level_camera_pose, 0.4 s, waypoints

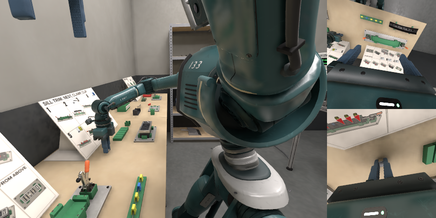R -279 373 650, 0 100 0, 11 0 99, 12. L -160 -70 261, 0 100 0, -2 0 -100, 110. Base. Camera 386, -1 27 96, 100 2 0
R430593412500600500511500599012 L460483315500600500498500400110 B500500500

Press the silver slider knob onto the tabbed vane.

R430591412500600500511500599000
